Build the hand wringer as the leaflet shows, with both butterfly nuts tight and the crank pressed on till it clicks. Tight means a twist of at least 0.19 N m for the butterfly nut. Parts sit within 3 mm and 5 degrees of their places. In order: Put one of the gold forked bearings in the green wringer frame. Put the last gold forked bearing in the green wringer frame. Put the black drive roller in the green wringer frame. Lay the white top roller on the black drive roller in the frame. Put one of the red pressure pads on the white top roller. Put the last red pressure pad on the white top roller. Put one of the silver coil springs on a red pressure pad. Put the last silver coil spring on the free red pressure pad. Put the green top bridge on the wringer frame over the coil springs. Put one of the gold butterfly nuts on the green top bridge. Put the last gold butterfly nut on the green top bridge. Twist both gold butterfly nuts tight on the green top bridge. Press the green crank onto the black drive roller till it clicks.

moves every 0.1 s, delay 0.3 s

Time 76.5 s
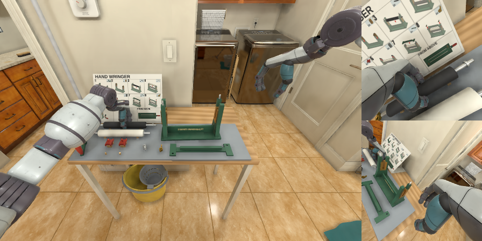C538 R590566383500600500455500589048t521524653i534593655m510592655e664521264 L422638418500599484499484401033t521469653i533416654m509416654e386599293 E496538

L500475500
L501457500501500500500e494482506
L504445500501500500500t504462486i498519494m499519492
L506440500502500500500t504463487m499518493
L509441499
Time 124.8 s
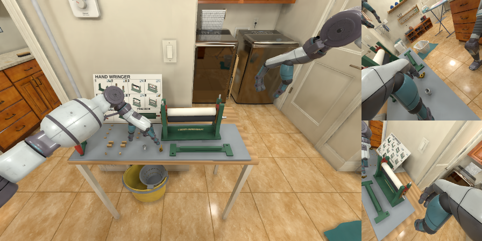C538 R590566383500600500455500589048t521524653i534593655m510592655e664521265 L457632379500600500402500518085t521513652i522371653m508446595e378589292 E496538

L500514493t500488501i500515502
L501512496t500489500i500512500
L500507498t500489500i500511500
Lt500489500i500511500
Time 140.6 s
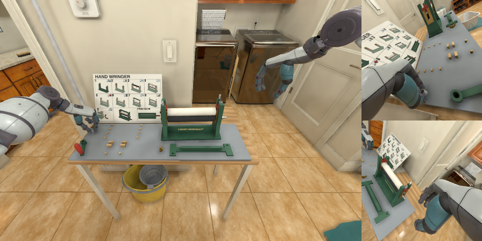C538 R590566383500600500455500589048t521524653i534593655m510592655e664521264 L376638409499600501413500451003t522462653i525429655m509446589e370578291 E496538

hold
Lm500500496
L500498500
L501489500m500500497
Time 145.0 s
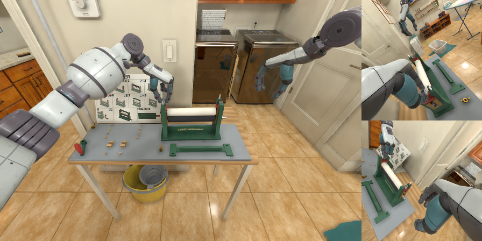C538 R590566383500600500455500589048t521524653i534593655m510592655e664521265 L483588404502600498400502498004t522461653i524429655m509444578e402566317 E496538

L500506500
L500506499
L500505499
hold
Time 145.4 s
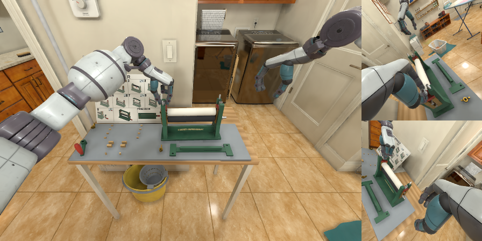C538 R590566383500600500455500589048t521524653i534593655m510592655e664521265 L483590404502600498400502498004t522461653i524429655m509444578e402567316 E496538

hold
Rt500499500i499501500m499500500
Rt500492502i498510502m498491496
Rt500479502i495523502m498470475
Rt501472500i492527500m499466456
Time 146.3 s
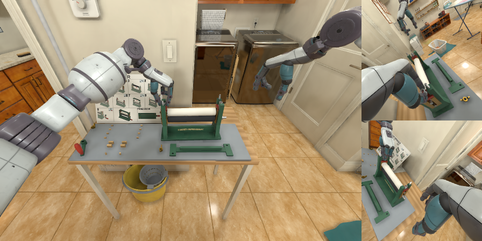C538 R590566383500600500455500589063t521506655i529614657m507564630e664522265 L483592404502600498400502498004t522461653i524429655m509444578e402568316 E496538

Rm500500495
R496502499500501500500t500507501i500497501 Lt500494499i501507498
R488507497500503501500t500511502i500494502 Lt500499500i500501500
R480517495499505502500t500511501i500491502 L500500500t500501500i500499500
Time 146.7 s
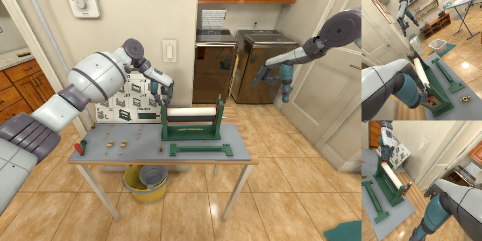C538 R590566383500600500455500589086t521486652i521630653m508554595e664522265 L483592404502600498400502498004t522461653i524429655m509444578e402568316 E496538

R474530494499508502500t500510500i500489501
R471539493499509503500t500510500i500490500 Lt500501500i500499500
R469542492499509503500t500511500i500490500e495503511 L500499501i500499500
R469542491499510503500t500511500i500490500e494502513 L500494500t500504500i499495500
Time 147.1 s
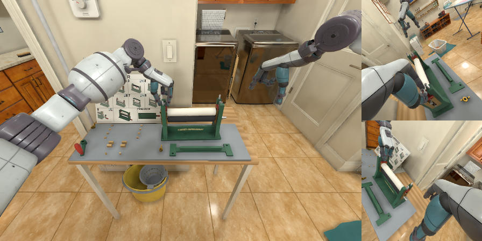C538 R586569382499600500459500591072t522496654i522623655m508554593e664522266 L483591404502600498400502498006t522462653i524428656m509444578e402568316 E496538

R468542491499510503500t500511500i500489500e493502515 L501485500500499500500t500508500i498489499m500502504
R468543491500510504500t500510500i500489500e491505518 L502475500500496500500t500510500i498487499m500501504
R469545491500510503500t500510500i500489500e491509520 L502470498499489500500t500510500i499488499m500500507
R471545492500509503500t500509500i500489500e489511522 L504468495499484500500t500506500i499493500m500500505
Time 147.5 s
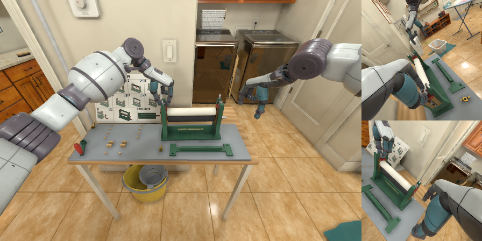C538 R573586378495600498472500596053t522509653i522610655m508554593e662523270 L483591403502600498400502498009t522464653i524426656m509444578e402568316 E496538

R472546492500509503500t500509500i501489500e488513523 L507473490498482500500t500502500m500501509
R476546492500509503500t500502500i500495500e488516521 L510485483498481500500t500499500m500500507
R481541493500509503500t500502500i500496500e490514518 L514497478499481499500t500498500m500500503
R488534495500507503500t500499500 L516509476499481499500t500498500m500500502e480509487
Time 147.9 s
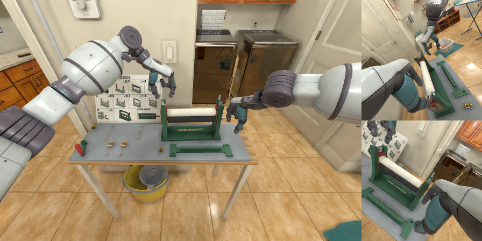C538 R559606376490600498486500599034t522521653i522596655m508554593e657527279 L484579403502600497401501484026t522475653i522412655m509445585e400563316 E496538

R493526496500505502500t500507499i501491499m500500499 L516518477498481499500e483511487
R497515499501503501500t500501500i500499500m500500501 L514520479499481499500e484511487
Rt500503500i500498500m500500501 L513527479499482499500e486515488
R500501500t500499500i500503500m500500501 L512526481499482498500
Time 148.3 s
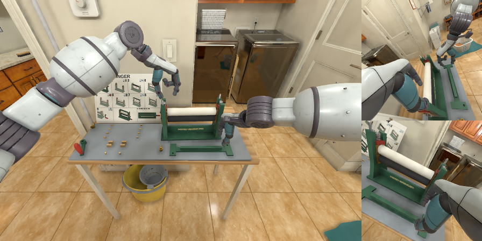C538 R551622372486599499498501600027t521524653i522590655m508554593e653532287 L490576394503600495410500457025t522474653i522411655m509445591e392564312 E496538

Ri500502500 L513526482499481498500
L512527483499481499500
L512529483498482499500
L512529485499482498500
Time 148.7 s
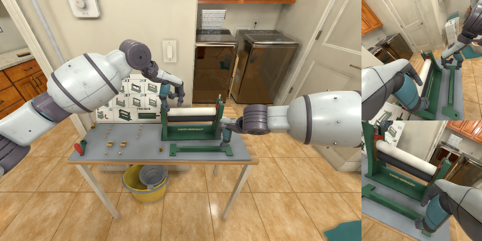C538 R550626372485599500501500600023t522527653i523587655m508554593e652534288 L495586385505600495425501434024t522473653i522411655m509446592e386569307 E496538

L511529487499481499500
L510530488499481499500
L509531489499481499500e506518496
L508534490499481499500e507520496
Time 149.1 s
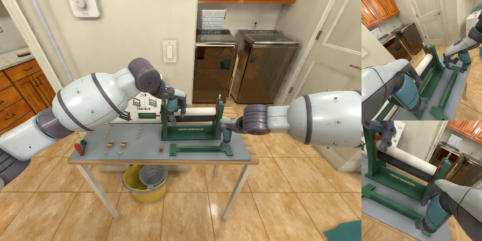C538 R550626372485599500501500600024t521527653i523589655m508554593e652534288 L501598378509599495446500416024t522473653i522411655m509446592e385577304 E496538

L506533492500481499500e509521496
L504533494500483499500
L502528496500485499500
L501523497500487499500
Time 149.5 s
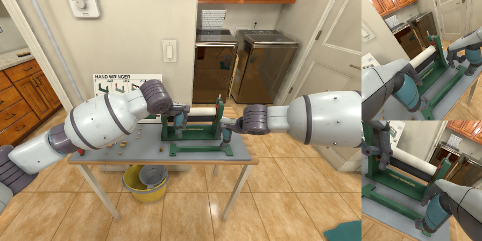C538 R550626372485599500501500600024t521527653i523589655m508554593e652534288 L505611374513599496472500404024t522473653i522411655m509446592e388585302 E496538

L500516498500490500500
L500510499500494501500
L500504500
hold
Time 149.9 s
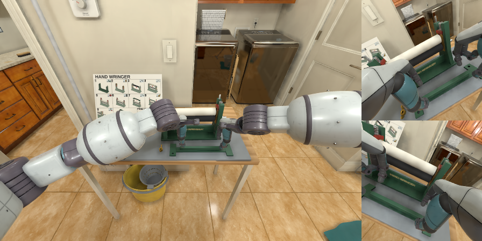C538 R550626372485599500501500600024t521527653i523589655m508554593e652534288 L506623372516599499494500400024t522473653i522411655m509446592e391594300 E496538

hold
hold
R502507502t500503500i500497500 L499507501t500497500i501504500
R503515504t500505500i500495500 L498514503t500495500i501506500
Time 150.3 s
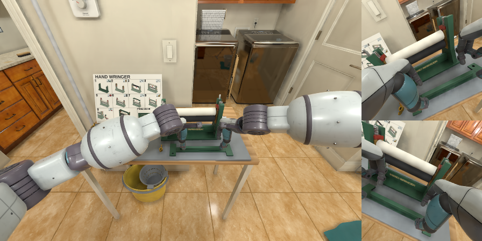C538 R550626372485599500501500600024t521527653i523589655m508554593e652534288 L506626372515599500500500400024t522473653i522411655m509446592e393596300 E496538

R502522504 L498521504500500499500t500495500e497506494
R501523503500499501500t500504500i500495500 L499523504t499495500i500505500e497507494
R500520501t500503500i501495500 L500520502t499496500i500505500
R499514500t500503500i501495500 L501514500t500496500i501505500
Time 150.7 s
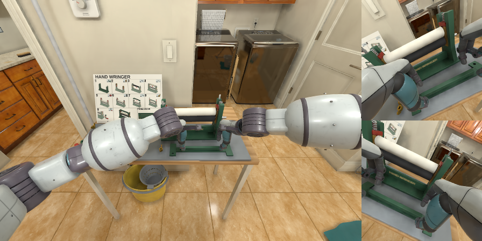C538 R551631373485599500501500600019t522530653i523586655m508554593e651535289 L505630373515599499500500400019t522470653i523415655m509446592e393597299 E496538

R499506500t500504500i501495500 L501506500501500500500t500496500i501506500
Ri500495500 L500503500t500495500i501505500
Rt500504500i500495500 Lt500495500i500505500
Rt499504500i500495500 Lt500495500i500505500
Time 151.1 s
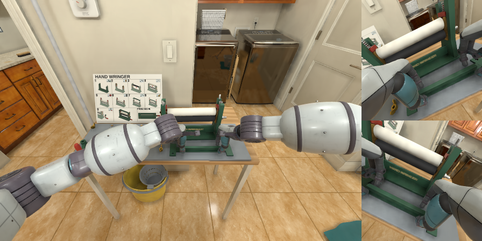C538 R550638373484599500500500600013t522534653i524580655m508554593e650539290 L505637373516599500500500400011t521465653i523421655m509446592e392599297 E496538

Rt499504500i500495500 Lt500495500i500505500
Rt500504500i501495500 Lt500495500i500501500
Rt500504500i500499500 Lt500499499i501503499
Rt500504500 Lt501487496i502514495m500500499
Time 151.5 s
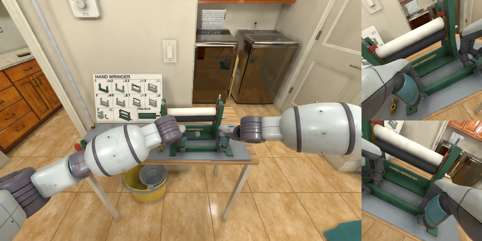C538 R551638373484599500500500600005t521538653i524574655m508554593e650539291 L505638373516599500500500400003t522459653i524426655m509446592e392600297 E496538

Rt500501500i500497499 Lt503475490i505527489m500500496
Rt501512496i502484495m500500498 Lt504466486i507535484
Rt503524491i505472489m500499496 Lt504467486m500500496
Rt504533486i507465483 Lm500500496
R500498500m500500496 L501498500m500500496
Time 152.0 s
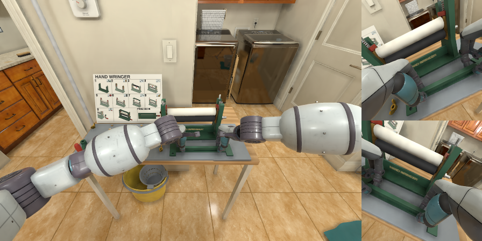C538 R551638373484599500500500600002t521542653i524574655m508554593e650539291 L505638373516599500500500400000t522457653i525428655m509446591e392600297 E496538

R499491500m500500496 L500491500m500500496
R499480500m500500496 L500481500
R499467501i507466484m500500496 L500468501m500500496
R498458502e502480496 L500459503e500480512
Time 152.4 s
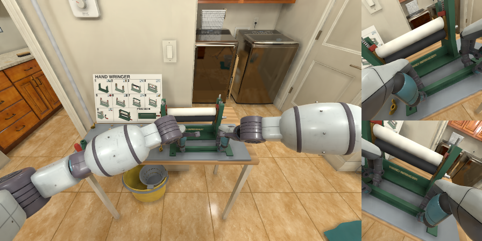C538 R551638373484599500500500600000t522543653i525571655m508553589e650539290 L505638373515599500500500400000t521456653i524429655m509446586e392600297 E496538

R497452505m501500496e500477497 L498451506e500475514
R495450508e499478498 L496449509m500499498e501474514
R495450511m500500496e498479499 L495450511e502475514
R495449513e496478501 L495450513e502475514
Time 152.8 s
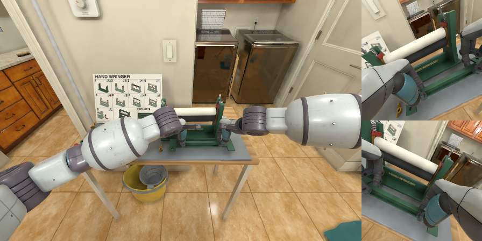C538 R550627374484599500501500600000t521543653i524571655m508554584e652535288 L505627374516599500500500400000t521456653i524429655m509446581e392595300 E496538

R496449513m500501498e495478501 L496450512e503474514
R496449512500499500500e495479501 L496450511e504473513
R495448512m500502499e494480502 L496450511e505473513
R495449512e493480503 L496450512500499500500e506473513
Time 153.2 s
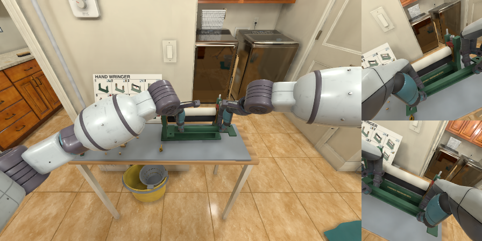C538 R549606378484599500500500600000t521543653i524571655m509554580e651526288 L503606378516599500500500400000t521456653i524429655m509445579e393585305 E496538

R494452515e491481505 L496451514e507473512
R492456521500499500500e487481509 L494454519e507473511
R489470531e480485518 L490467529e506479509
R486485540500498500500e475491524 L486482536501499500500e505487506
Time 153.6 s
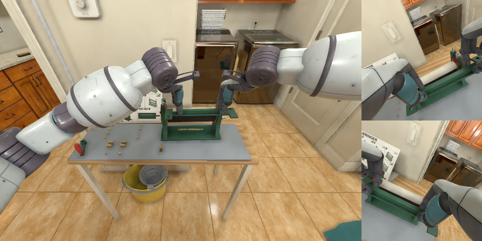C538 R547585384484599500500500600000t521543653i524571655m509556579e649517289 L502586384516599500501500400000t521456653i524429655m509445579e395574311 E496538

R486499539e476497524 L486498537e504495503
R489507531501499500500e481501520 L489506531e503499501
R494511517 L494512517
R498510505 L498511505501500500500
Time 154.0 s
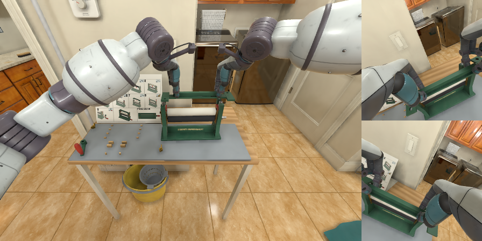C538 R543572396484599499498500600000t521543653i524571655m509556579e641511296 L498572395515599500502500400000t521456653i524429655m509445579e398565315 E496538

R500506499 L499507499
hold
hold
hold
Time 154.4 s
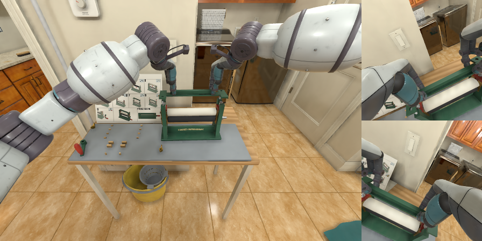C538 R540577405484599499498500600000t521543653i524571655m509556579e636512301 L495576403516599500502500400000t521456653i524429655m509445579e399566314 E496538

hold
hold
hold
hold
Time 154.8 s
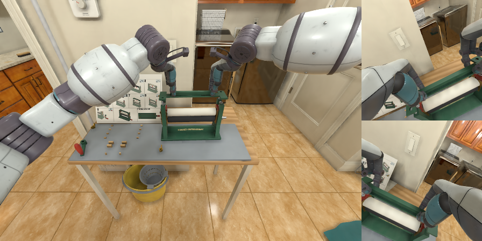C538 R540577405484599500498500600000t521543653i524571655m509556579e636513301 L494577404516599501502501400000t521456653i524429655m509445579e398567314 E496538

R500498498 L500498499
L500497498
hold
hold
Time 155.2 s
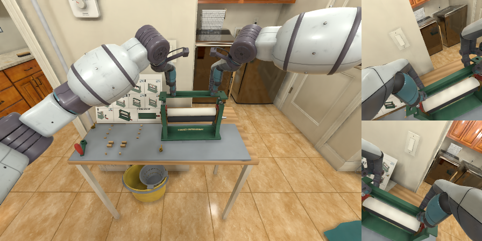C538 R540577405484599500498500600000t521543653i524571655m509556579e636513301 L494577404516599501502501400000t521456653i524429655m509445579e398567314 E496538

hold
L500499499
R499499499502499500500 L499500498502500500500
R499500498503498500500 L498500497503499500500
R499501498 L498501497
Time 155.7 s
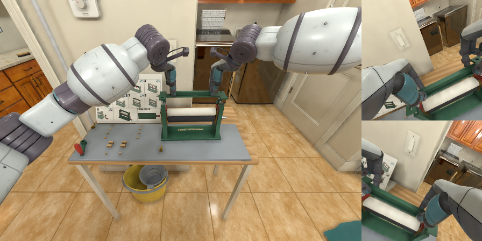C538 R540577405484599500498500600000t521543653i524571655m509556579e636513301 L494577403515599501502501400000t521456653i524429655m509445579e398567314 E496538

R500501499 L499501499
R500502499 L499503499
R500503500 L500503499
R500504500 L499503499
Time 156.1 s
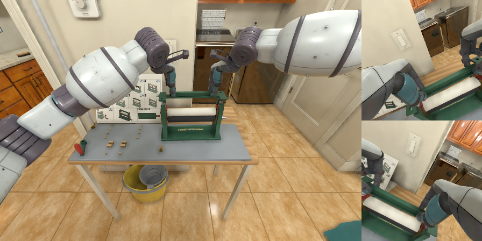C538 R539578405484599502496497600000t522543653i524571655m509556579e636514301 L494578403515599504503503400000t521456653i524429655m509445579e397568314 E496538

R500504499 L499504499
R499504499 L499506499
R499503499 L499507499
R499504499 L499509499
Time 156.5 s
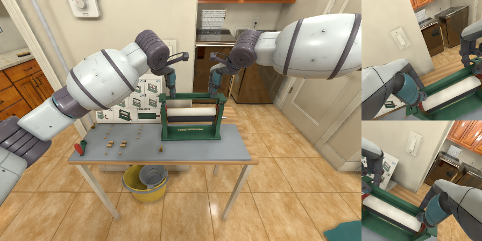C538 R539580405484599502496497600000t522543653i524571655m509556579e636514301 L494579403516599504503503400000t522456653i524429655m509445579e397569313 E496538

R499505500 L499511500
R499498500 L499499500t505469487m500500499
hold
hold
